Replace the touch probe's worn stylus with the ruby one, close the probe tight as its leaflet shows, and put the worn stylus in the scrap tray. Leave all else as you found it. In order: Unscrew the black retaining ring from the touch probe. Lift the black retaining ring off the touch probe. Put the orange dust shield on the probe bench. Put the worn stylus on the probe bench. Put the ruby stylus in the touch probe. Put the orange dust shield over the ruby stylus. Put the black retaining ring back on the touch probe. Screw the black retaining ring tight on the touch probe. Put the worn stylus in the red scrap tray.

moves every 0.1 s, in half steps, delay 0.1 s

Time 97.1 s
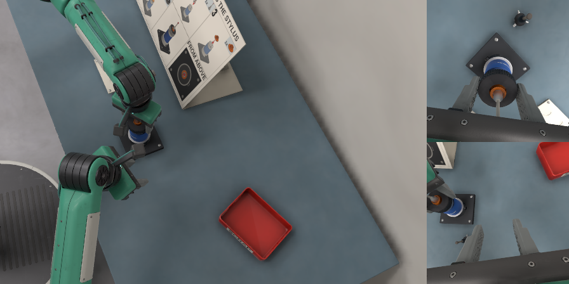C567 R483763338542586530559499419046e448752237 L479785378500600500419500558055e421735451

L496500502503610501500
L496500502503612501500e510470504
L498500501503612501500
L498500501503612501500
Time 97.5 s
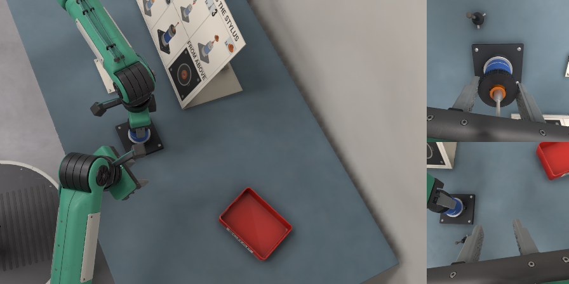C567 R483763338542586530559499419046e448752237 L479785378500600499486501599055e422729453

L498500501503612501500
L498500501503612501500e510472502
L498500501504612498500
L498500501502612499500
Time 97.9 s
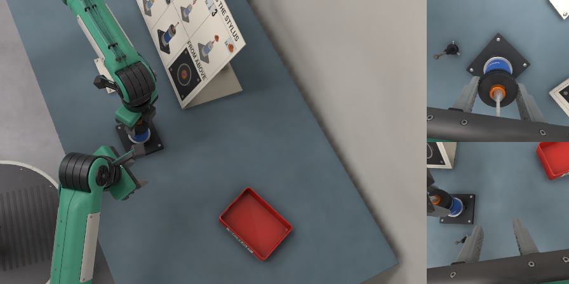C567 R483763338542586530559499419046e447752237 L479785378500600499562501579055e424724454

L498500501502612499500
L498500501502612499500e508476499
L498500501502612499500
L498500501502612499500
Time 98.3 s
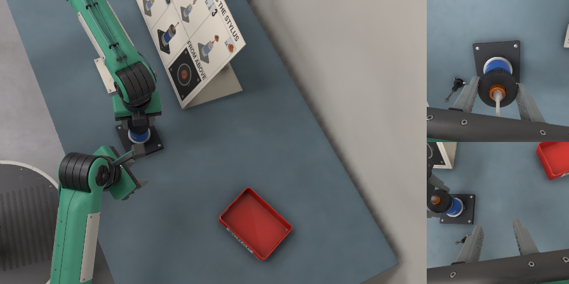C567 R483763338542586530559499419046e448752237 L479786378500600499600501510055e425720454

L498500501502612499500
L496500502502612499500e506480499
L496500502502612499500
L496500502502612499500
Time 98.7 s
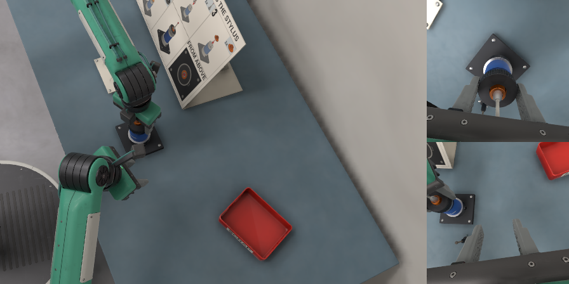C567 R483763338542586530559499419046e447752237 L479786378500600500576500435055e426715454

L496500502501612502500
L496500502501604502500e507484495
L496500502503568501500
hold
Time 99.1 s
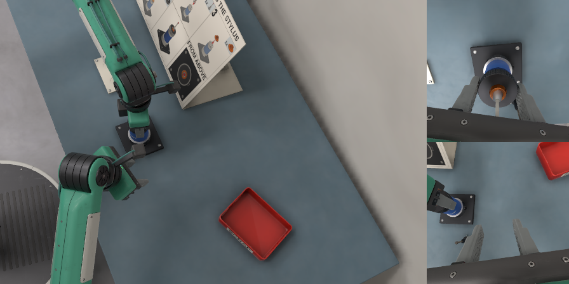C567 R483763338542586530559499419046e448752237 L479786378500600499510499401055e427712455

L496500502502504499500
hold
L496498502502504499500
L496498502502524499500
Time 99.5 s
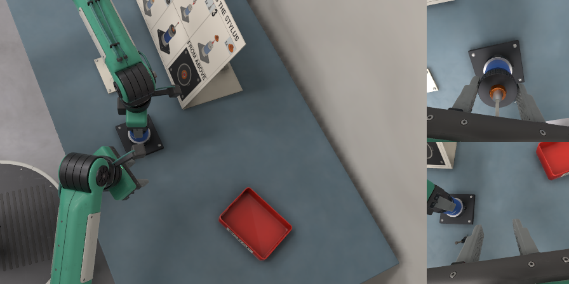C567 R483763338542586530559499419046e448752237 L479786378500600499505499400055e427711455

L496498502502546499500
L496498502503548501500
L496498502503538501500
L496498502502522499500
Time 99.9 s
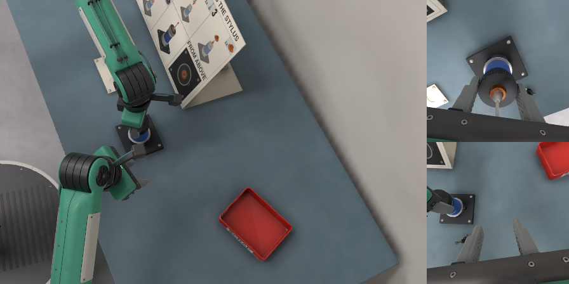C567 R483763338542586530559499419046e447752237 L479786378500600499477499403055e427711455

hold
hold
L496498502502524499500
L496498502502546499500
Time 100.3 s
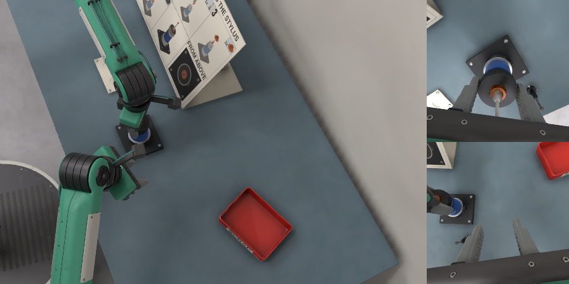C567 R483763338542586530559499419046e447752237 L479786378500600499469499405055e427711455

L496498502502550499500
L496498502502538499500
L496498502502522499500
hold
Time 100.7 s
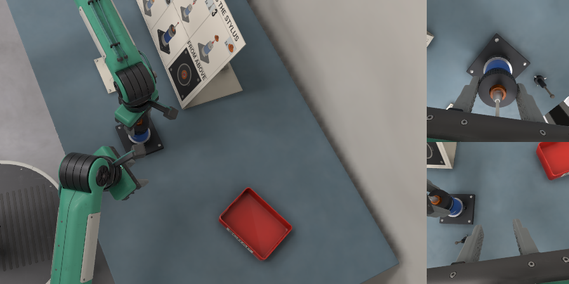C567 R483763338542586530559499419046e447752237 L479786378500600499440499420055e428710455

hold
L496498502502488499510e503496497
L496498502502470499500
L496498502502434499500
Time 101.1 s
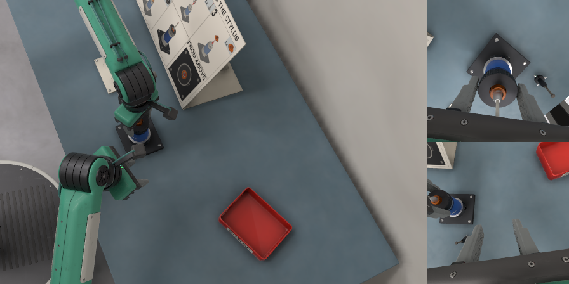C567 R483763338542586530559499419046e447752237 L478786378500600500444500417065e428709454

L498498501500404500500
L498498501499388498500e499512498
L500498500499384498500
L498498501499384498500
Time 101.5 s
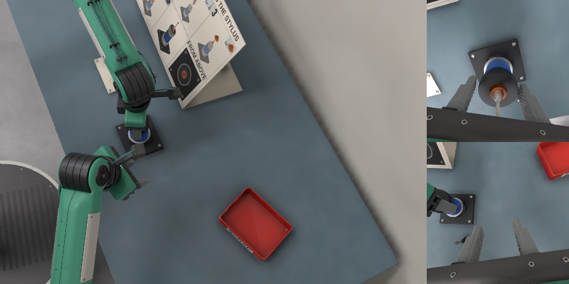C567 R483763338542586530559499419046e448752237 L478786378500600500509500400065e427712455

L498498501500384500500
L498498501500384500500e498514496
L498498501500386500500
L496498502499404498500
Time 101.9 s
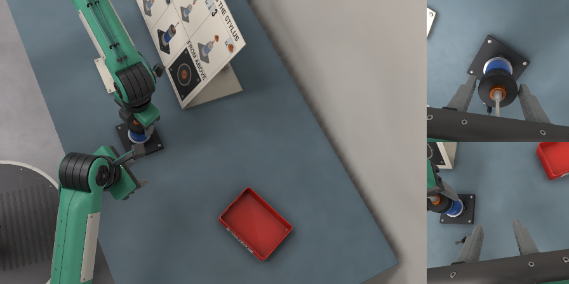C567 R483763338542586530559499419046e448752237 L479786378500600500580500440065e427715454

L496500502499424498481
L498500501500450500500
L498498501500472500500
L497498499500488500500
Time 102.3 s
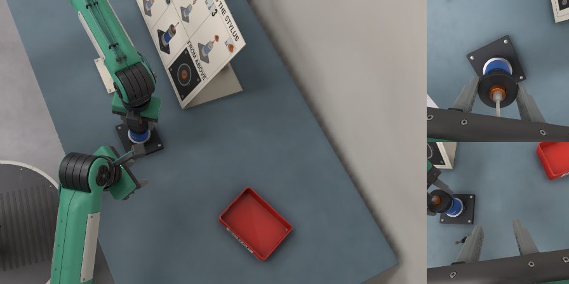C567 R483763338542586530559499419046e448752237 L479786378500600500599500485055e426718455

L497498499500496500500
hold
hold
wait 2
L497498499500526500500
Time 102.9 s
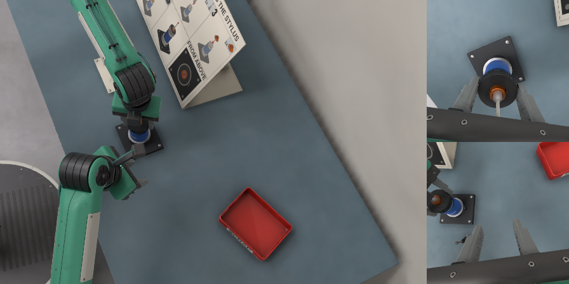C567 R483763338542586530559499419046e448752237 L479786378500600500599500488055e426718454

L497498499500548500500
L497498499500550500500e506486498
L496498500500538500500
L496498500500522500500
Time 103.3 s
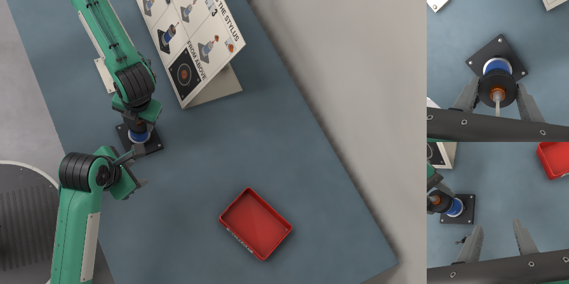C567 R483763338542586530559499419046e448752237 L479786378500600500592500461055e426717455

hold
hold
L496498500500538500500
L496498500501578502500
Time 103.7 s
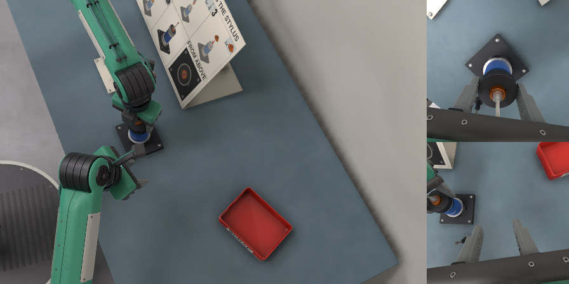C567 R483763338542586530559499419046e448752237 L479786378500600500588500453055e426716455

L496498500501596502500
L496498500503596501500
L496498500503598501500e506482498
L496498500503598501500
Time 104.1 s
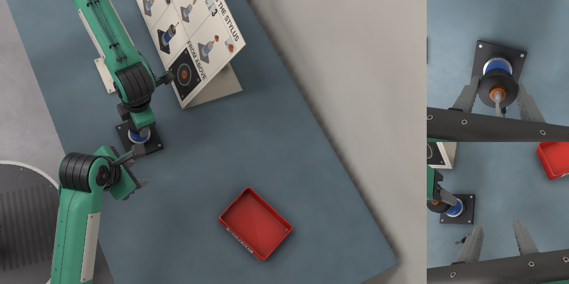C567 R483763338542586530559499419046e448752237 L479786378501600500539499408055e427714455

L496498500503598501500
L496498502503596501500
L496498502503596501500e508486492
L496498502503590501500
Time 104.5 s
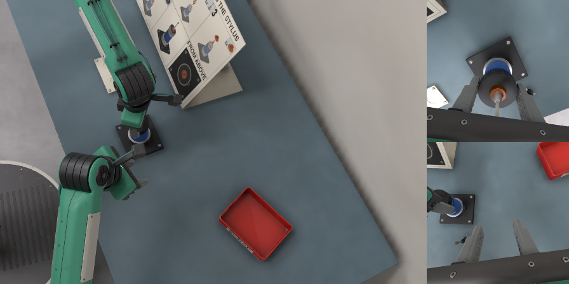C567 R483763338542586530559499419046e448752237 L479786378501600499471499404055e427711455

L496498502503558501500
L496498502503524501500
L496498502502504499500
hold
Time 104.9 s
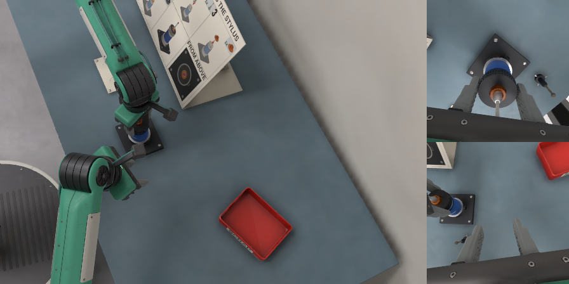C567 R483763338542586530559499419046e448752237 L479786378500600499440499420055e428709454

hold
L496498502502488499510
L496498502502470499500
L496498502502436499500
L496498502501404497500e499508498
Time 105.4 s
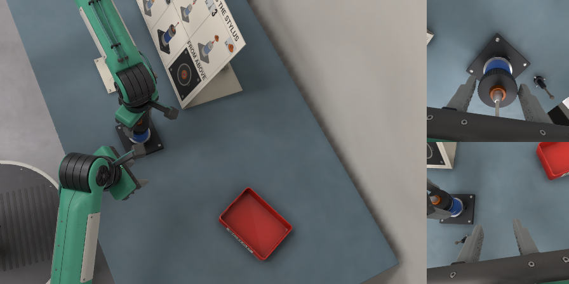C567 R483763338542586530559499419046e448752237 L479786378500600500448499415065e428710454

L499498503499388498500
L498498501499384498500
L498500501500384500500
L498498501500384500500e497516499
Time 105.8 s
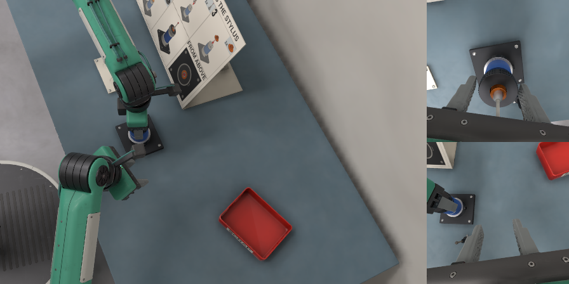C567 R483763338542586530559499419046e447752237 L479786378500600500519500402065e427712455

L498498501499384498500
L498498501499384498500
L496498502500384500500e498514496
L498498501500384500500
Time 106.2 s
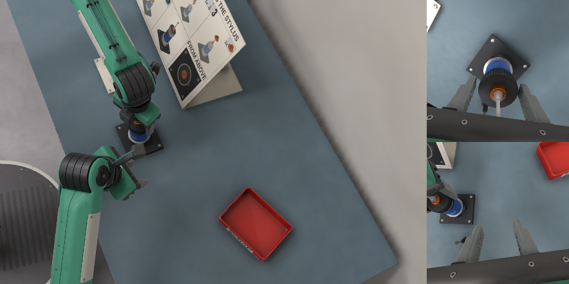C567 R483763338542586530559499419046e448752237 L479786378500600500586500449065e426716455

L497498499499384498500
L497500499499384498500
L498498501499384498500
L498498501500384500500e498518494
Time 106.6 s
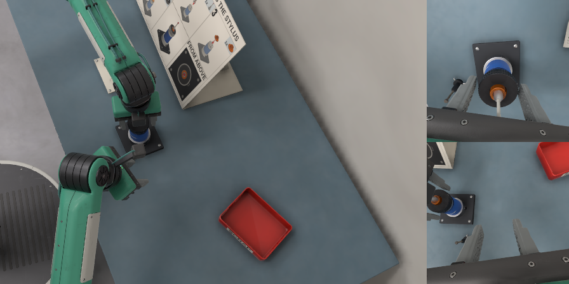C567 R483763338542586530559499419046e448752237 L479786378500600500595500530065e425720454

L496498502500384500500
L498498501499384498500
L496500502499384498500
L498498501499384498500e495522493
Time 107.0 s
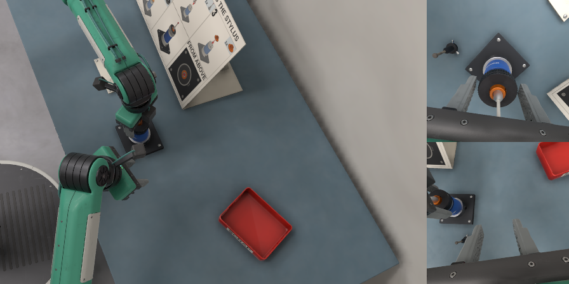C567 R483763338542586530559499419046e448752237 L479786378500600500542500591065e424725454

L498498501497384499500
L498498501499384498500
L496500502500384500500
L497498499499388498500e494524492
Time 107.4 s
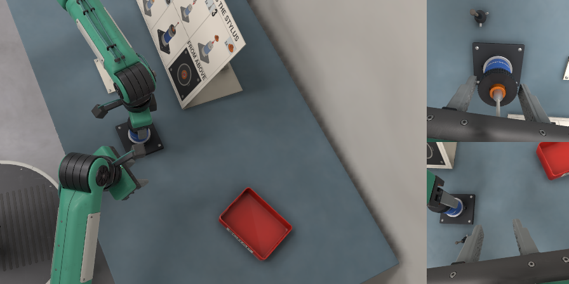C567 R483763338542586530559499419046e448752237 L479786378500600500460500592065e422730453

L498498501499404498500
L498498501499424498481
L496500502500450500500
L498498501500472500500
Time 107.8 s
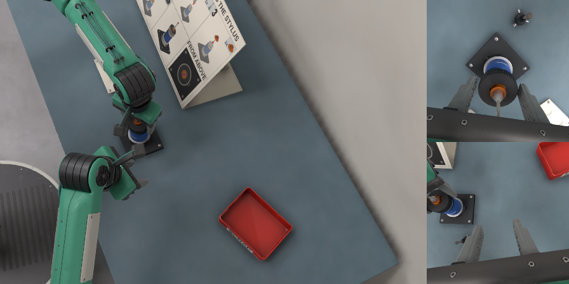C567 R483763338542586530559499419046e448752237 L479786378500600500410500545056e421735451

L498498501500488500500
hold
hold
L498498501500534500500
